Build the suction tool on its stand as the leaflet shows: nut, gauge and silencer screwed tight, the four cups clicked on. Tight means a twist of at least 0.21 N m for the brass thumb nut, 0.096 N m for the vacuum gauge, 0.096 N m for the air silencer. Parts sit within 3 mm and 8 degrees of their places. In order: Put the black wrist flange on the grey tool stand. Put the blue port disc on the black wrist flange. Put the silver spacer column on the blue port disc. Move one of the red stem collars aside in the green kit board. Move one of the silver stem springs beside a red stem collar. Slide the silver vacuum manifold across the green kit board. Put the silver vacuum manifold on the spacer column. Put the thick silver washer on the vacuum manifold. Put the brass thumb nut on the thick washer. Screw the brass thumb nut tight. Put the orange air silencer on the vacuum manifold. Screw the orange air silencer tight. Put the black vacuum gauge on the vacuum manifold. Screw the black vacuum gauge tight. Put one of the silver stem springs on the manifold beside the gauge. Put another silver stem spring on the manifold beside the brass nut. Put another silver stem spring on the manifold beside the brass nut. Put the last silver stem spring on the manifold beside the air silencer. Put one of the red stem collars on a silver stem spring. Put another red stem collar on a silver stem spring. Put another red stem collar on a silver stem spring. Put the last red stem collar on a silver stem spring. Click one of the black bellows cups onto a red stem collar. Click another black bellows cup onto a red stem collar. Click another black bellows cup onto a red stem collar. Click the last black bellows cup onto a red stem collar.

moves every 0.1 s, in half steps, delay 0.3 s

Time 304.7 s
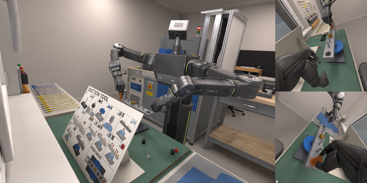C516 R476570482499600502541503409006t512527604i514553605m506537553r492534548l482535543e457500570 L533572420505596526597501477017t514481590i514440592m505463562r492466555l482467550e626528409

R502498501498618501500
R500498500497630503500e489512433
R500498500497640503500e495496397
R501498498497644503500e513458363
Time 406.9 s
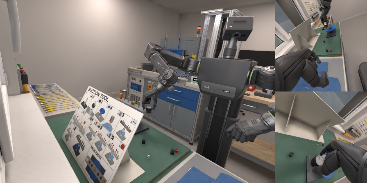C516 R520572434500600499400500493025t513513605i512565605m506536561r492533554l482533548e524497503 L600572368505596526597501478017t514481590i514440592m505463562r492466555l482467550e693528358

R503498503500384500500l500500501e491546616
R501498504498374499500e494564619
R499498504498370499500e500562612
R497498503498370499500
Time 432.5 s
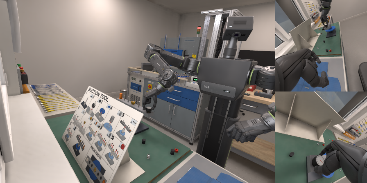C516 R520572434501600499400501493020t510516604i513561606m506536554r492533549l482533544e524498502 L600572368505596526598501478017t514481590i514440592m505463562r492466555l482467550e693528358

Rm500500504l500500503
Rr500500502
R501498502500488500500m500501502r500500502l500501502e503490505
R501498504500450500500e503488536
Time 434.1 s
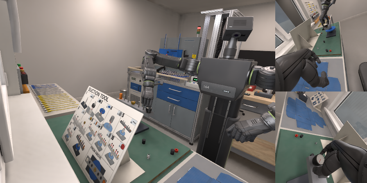C516 R520573434500600502502502400026t512513604i513566606m505537562r492533555l482533550e524507528 L600572368505596526598501478017t514481590i514440592m505463562r492466555l482467550e693528358

R504498501
hold
hold
Rt500504500i500495500
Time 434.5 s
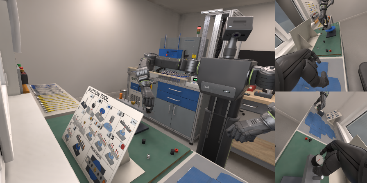C516 R520572434500600500533500405026t512513604i513566606m505537562r492533555l482533550e523512527 L600572368505596526597501478017t514481590i514440592m505463562r492466555l482467550e693528358

Rt500505500i500494500
Rt500505500i500494500
Rt500504500i500494500
Rt500504500
Rt500504500i500498499
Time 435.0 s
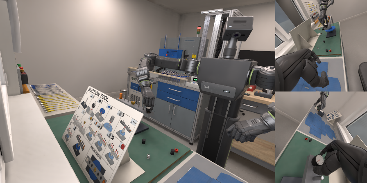C516 R520572434501600500533500406021t512516604i513562606m506537562r492533555l482533550e523512526 L600572368505596526598501478017t514481590i514440592m505463562r492466555l482467550e693528358

Ri501493498
Rt501509498i502487497m500500497r500501498l500500498
Rt501514496i502482495r500500497l501500498
Rt501514496
Rt501515496m500500497r500500498l501501498
Rr500500498l500500498
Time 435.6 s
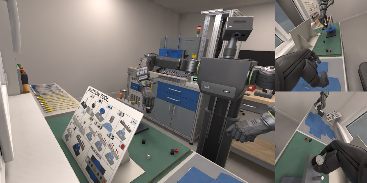C516 R520572434501600500533500406016t513519605i513558605m506537561r492534554l482533549e523512526 L600572368505596526598501478017t514481590i514440592m505463562r492466555l482467550e693528358

R499498502500516500500m500500497r500500498l500500498
R499500504502552501500m500500497r500500498l500500498
R499500504502586501500
R501500504502610501500m500500498r500500498l500501498e505484512
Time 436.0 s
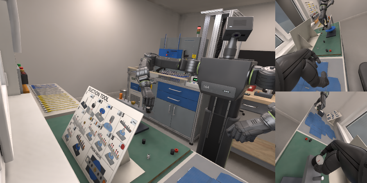C516 R520572434501600500533500406015t512519604i512558605m506537558r492534551l482533546e523512526 L600572368505596526598501478017t514481590i514440592m505463562r492466555l482467550e693528358

R501500502500620500500m500500498r500501498
R499500502498626501500
R499498502495628503500
R499498502497630503500e487494428
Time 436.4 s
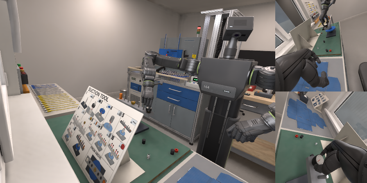C516 R520573434501600502488502401015t512520604i512559605m506537555r492534549l482534544e524509529 L600572368505596526598501478017t514481590i514440592m505463562r492466555l482467550e693528358

R502498501498632501500t501513497m500501499r499501499l500501499e488474399
R502498501499632502500e498438373
R502498501501622502500e510418366
R501498502501586504500
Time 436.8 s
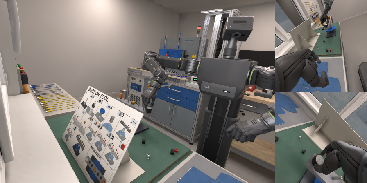C516 R520573434502600500425502433015t513520604i512558605m506537553r492534548l482534544e523510524 L600572368505596526597501478017t514481590i514440592m505463562r492466555l482467550e693528358

Re513460439
hold
R501498504
hold
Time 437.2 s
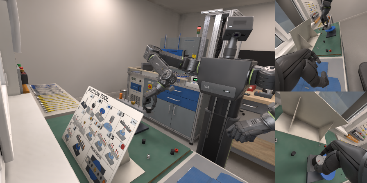C516 R520573434501600499401501489016t512520604i512558605m506538553r491535547l482535543e523500506 L600572368505596526597501478017t514481590i514440592m505463562r492466555l482467550e693528358

Ri503484496r500501500
Rt500507499i501492499
Rt499500500i500501500r500499500
Rt500499500r500499500
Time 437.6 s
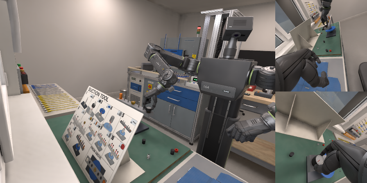C516 R520573434500600499400500492016t512520604i512558605m506538553r491535547l482535543e524497503 L600572368505596526597501478017t514481590i514440592m505463562r492466555l482467550e693528358

Rt500498500i500501500
Rt500498500i500502500
Rt500497500i500503500
Rt500496500i500505500m500499504r500500502l500499501
Rm500500505r500499505l500498504
Rt501498500m500500505l500499503
Rm500500505l501498503
Rr500500502l501499504
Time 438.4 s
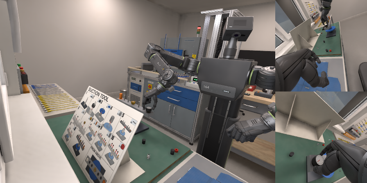C516 R520572434500600499400500492023t512515604i512564606m506537555r491535548l482535543e524497503 L600572368505596526598501478017t514481590i514440592m505463562r492466555l482467550e693528358

Rm500499504r500500502
R499498502500476500500e502490515
R499500502500436500500r500500502
R499500502500400500500e494520590
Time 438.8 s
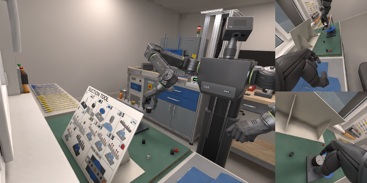C516 R520572434500600499400500492025t513514604i512565606m506537560r491534553l482532548e524497503 L600572368505596526597501478017t514481590i514440592m505463562r492466555l482467550e693528358

R501498502500380500500e492552620
R501498504498372499500
R499498504498370499500e504556599
R499498504498372499500
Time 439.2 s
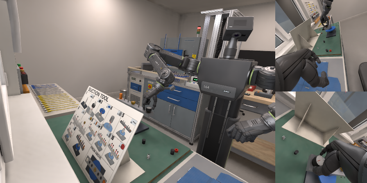C516 R520573434501600500409501458025t513514604i512565606m506537562r492534555l482533550e524497509 L600572368505596526597501478017t514481590i514440592m505463562r492466555l482467550e693528358

R499496502496376499500
R498496499494380500500e502522523
R497494497494382500500
R499494498494392500500
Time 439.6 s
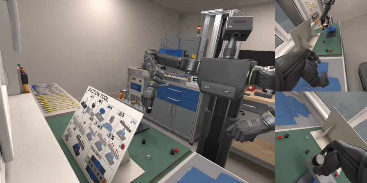C516 R520573434502600503460503409025t513514604i512565606m506537562r492534555l482533550e524505525 L600572368505596526598501478017t514481590i514440592m505463562r492466555l482467550e693528358

R501494498494426498500
R502496499497460497500
hold
hold
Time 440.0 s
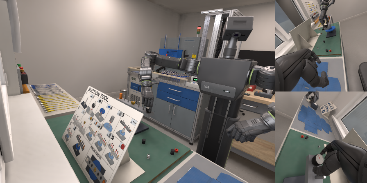C516 R519573434500600502522502403025t513514604i512565606m506537562r492534555l482533550e524509527 L600572368505596526598501478017t514481590i514440592m505463562r492466555l482467550e693528358

hold
Rt500501500i500498500
R501500502t500505500i500494500
hold
Rt500505500i500493500
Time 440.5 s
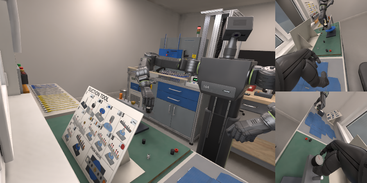C516 R520572433501600501533500406025t513514604i512565606m506537562r492534555l482533550e523511526 L600572368505596526597501478017t514481590i514440592m505463562r492466555l482467550e693528358

Rt500504500i500495500
Rt500499500i501497499
Rt500505499i501492498m499500499
R501500502t501511497i502487496m500500497r500500498l500500498
